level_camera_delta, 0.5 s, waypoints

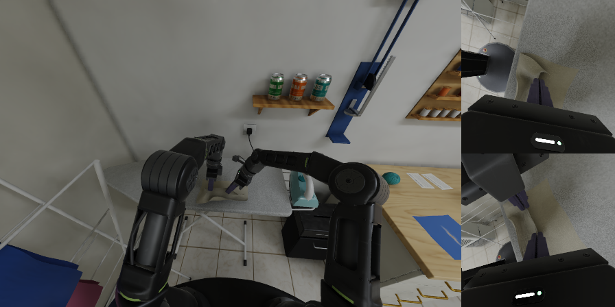R -9 651 476, -52 85 -1, 27 18 95, 2. L -103 639 485, -15 98 -14, 0 14 99, 2. Camera 1561, 0 65 76, 100 0 0

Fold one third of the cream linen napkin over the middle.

R495506494487483490498 L496504490495499490498
